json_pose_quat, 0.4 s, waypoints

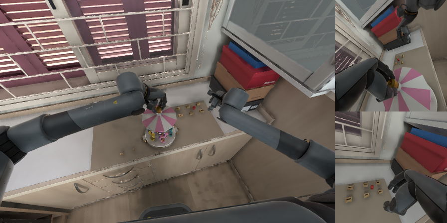R 582 -297 185, 17 26 -95, 84 -54 0, 34, tips 16 22 124, 26 72 125, 6 72 124, -13 40 66. L 536 -13 249, 0 0 -100, -68 73 1, 20, tips 16 -29 123, 25 -65 125, 6 -64 124, -13 -40 60. Base. Camera 126 -8 730, 63 -7 -78, -12 -99 0
{"right": {"position": [0.582, -0.297, 0.185], "rotation": [0.076, -0.867, -0.472, -0.137], "gripper": 0.034, "thumb": [0.016, 0.022, 0.124], "index": [0.026, 0.072, 0.125], "middle": [0.006, 0.072, 0.124], "ring": [-0.013, 0.040, 0.066]}, "left": {"position": [0.536, -0.013, 0.249], "rotation": [0.001, 0.366, -0.931, -0.003], "gripper": 0.020, "thumb": [0.016, -0.029, 0.123], "index": [0.025, -0.065, 0.125], "middle": [0.006, -0.064, 0.124], "ring": [-0.013, -0.040, 0.060]}, "base": [0.000, 0.000, 0.000]}

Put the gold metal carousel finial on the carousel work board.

{"right": {"position": [0.581, -0.297, 0.184], "rotation": [0.075, -0.870, -0.469, -0.136]}, "left": {"position": [0.535, -0.015, 0.249], "rotation": [0.001, 0.731, -0.683, -0.001], "gripper": 0.005, "thumb": [0.017, -0.038, 0.121], "index": [0.025, -0.060, 0.123], "middle": [0.006, -0.060, 0.123], "ring": [-0.013, -0.042, 0.057]}}
